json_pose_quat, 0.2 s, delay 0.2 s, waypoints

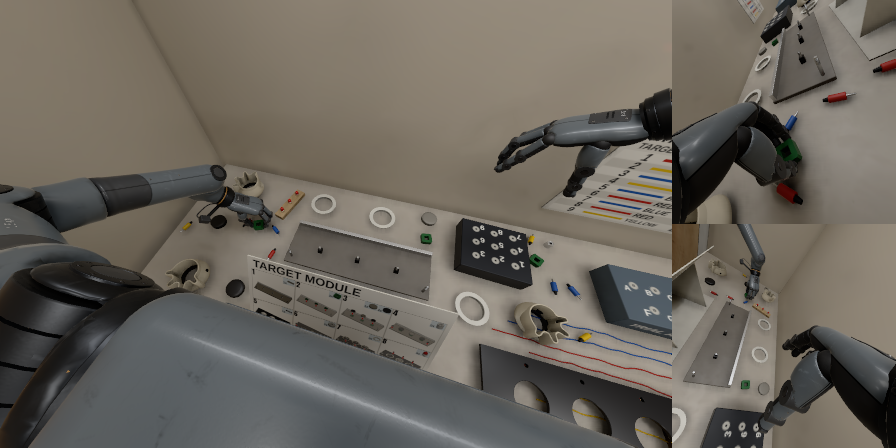R 520 -250 383, 0 0 -100, 34 94 0, 96, tips 17 -13 122, 29 106 123, 6 107 125, -18 107 121. L 445 408 27, 0 0 -100, -44 90 0, 29, tips 17 -24 123, 26 -69 125, 6 -69 124, -13 -40 63. Base. Head 17 57. Camera 117 21 691, 52 16 -84, 29 -96 0
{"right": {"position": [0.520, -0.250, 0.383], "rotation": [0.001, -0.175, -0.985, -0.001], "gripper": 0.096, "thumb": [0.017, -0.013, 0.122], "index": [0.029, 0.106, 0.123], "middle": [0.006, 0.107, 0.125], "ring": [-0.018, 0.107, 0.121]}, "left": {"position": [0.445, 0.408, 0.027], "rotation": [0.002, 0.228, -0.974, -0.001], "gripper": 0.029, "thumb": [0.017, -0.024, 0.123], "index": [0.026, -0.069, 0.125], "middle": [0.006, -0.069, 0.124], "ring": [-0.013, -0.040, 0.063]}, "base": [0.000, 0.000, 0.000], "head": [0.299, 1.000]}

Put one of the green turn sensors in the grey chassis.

{"right": {"rotation": [0.001, -0.175, -0.985, -0.002]}, "left": {"position": [0.444, 0.397, 0.083], "rotation": [0.002, 0.232, -0.973, -0.001], "gripper": 0.015, "thumb": [0.019, -0.043, 0.119], "index": [0.025, -0.058, 0.122], "middle": [0.006, -0.059, 0.121], "ring": [-0.013, -0.041, 0.059]}, "base": [0.000, 0.000, 0.001], "head": [0.289, 0.997]}
